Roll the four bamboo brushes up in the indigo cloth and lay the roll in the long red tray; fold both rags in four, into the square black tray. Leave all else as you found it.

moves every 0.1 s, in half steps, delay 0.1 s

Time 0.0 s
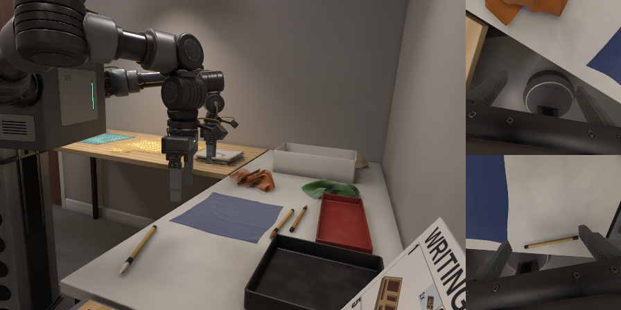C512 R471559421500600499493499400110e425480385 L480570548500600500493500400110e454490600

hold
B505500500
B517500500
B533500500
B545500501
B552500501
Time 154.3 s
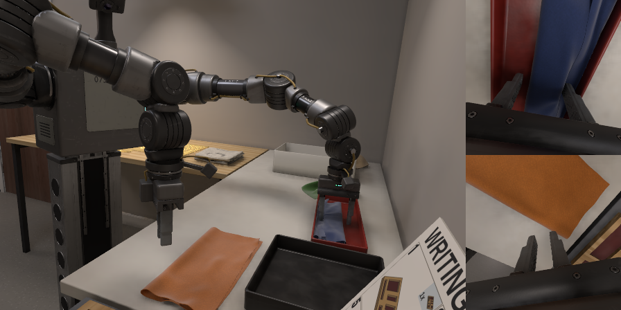C512 R467574393500600499539499408022e418480369 L577592465502600500405502531065e536500508

hold
hold
L502502501500500500494
hold
L500502500500500500497
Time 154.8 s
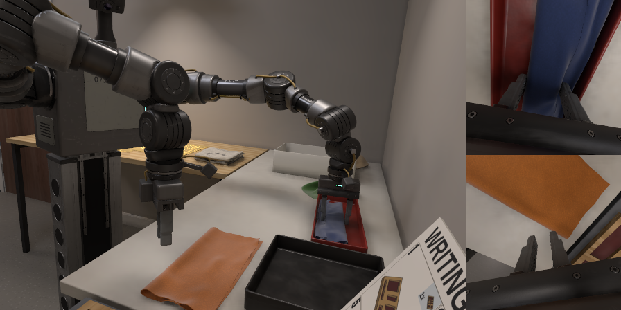C512 R467574393500600499539499408022e418480369 L577592465502600500405502531055e536500508

hold
L500502500500500500497
hold
hold
hold
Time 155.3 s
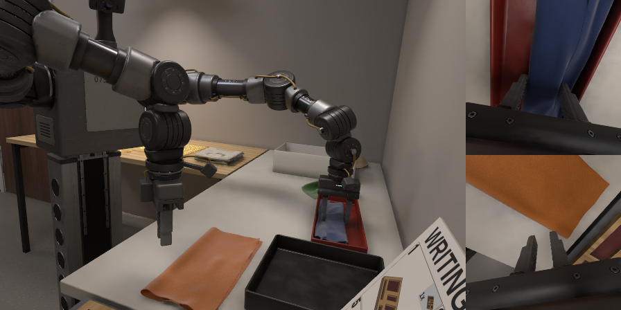C512 R467574392500600499539499408022e418480369 L577592465502600500405502530051e536500508

L500502500500500500494
hold
hold
L501500498498500499497
hold
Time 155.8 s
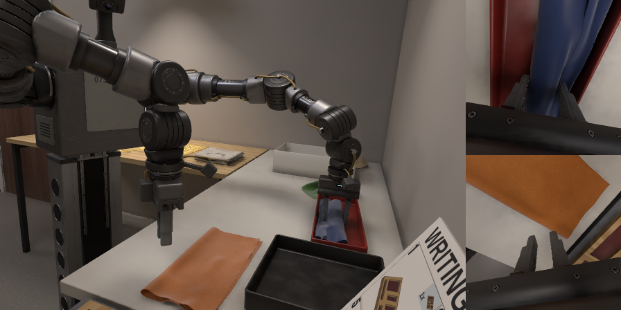C512 R467574392500600499539499408022e418480369 L577592465502600500405502530042e536500508

hold
hold
L502502501501500498495
hold
hold
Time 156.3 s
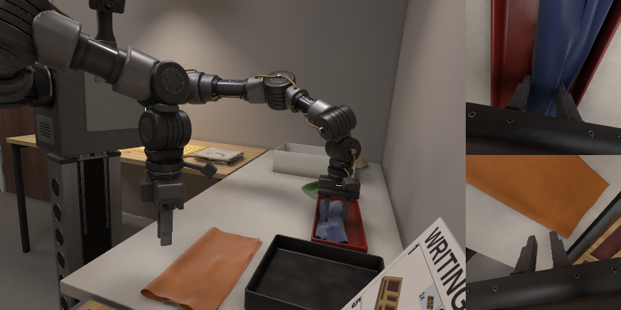C512 R467574392500600499539499408022e418480369 L577592465502600500405502531038e536500508

L500502500
L500502500500500500494
hold
hold
hold
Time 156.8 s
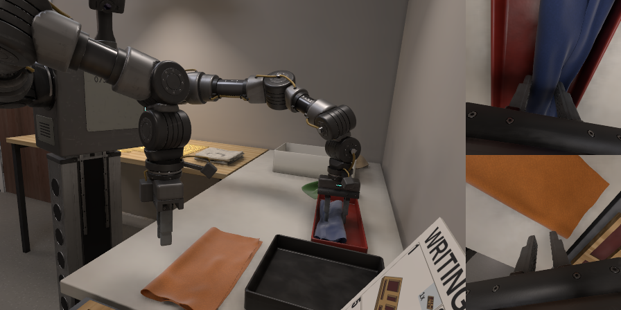C512 R467574393500600499539499408022e418480369 L577592465502600500405502530036e536500508

L500502500500500500494
hold
hold
hold
hold
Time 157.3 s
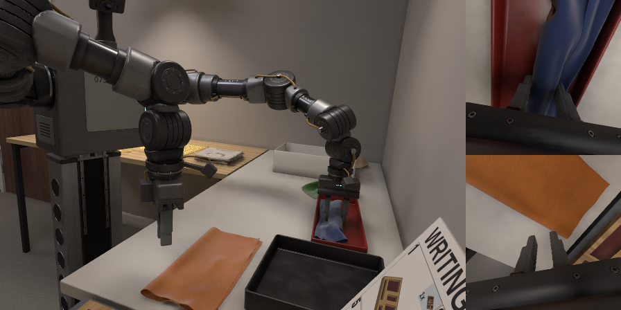C512 R467574393500600499539499408022e418480369 L577591465502600500405502531036e536500508

hold
hold
hold
hold
hold
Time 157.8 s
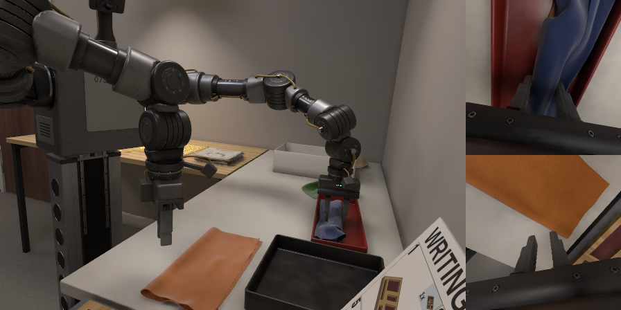C512 R467574393500600499539499408022e418480369 L577591465502600500405502531036e536500508

hold
hold
hold
hold
hold
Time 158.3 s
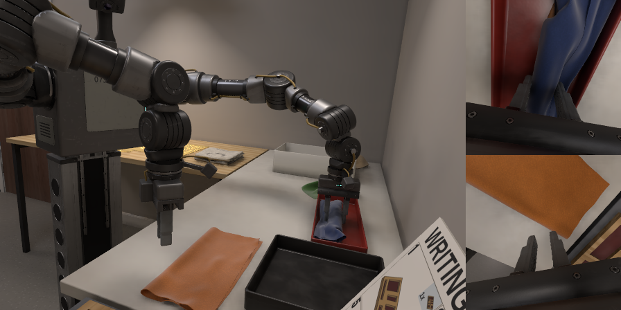C512 R467574393500600499539499408022e418480369 L577591465502600500405502531036e536500508

hold
hold
hold
hold
hold
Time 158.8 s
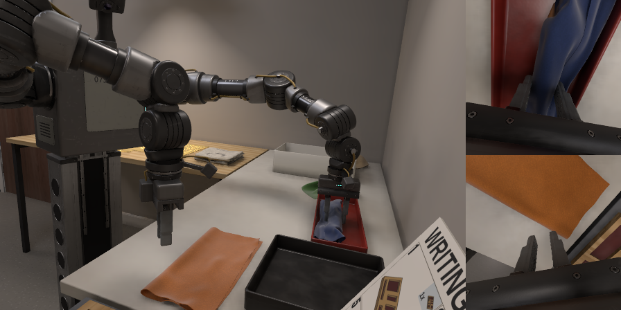C512 R467574393500600499539499408022e418480369 L577591465502600500405502531036e536500508

hold
hold
hold
hold
hold
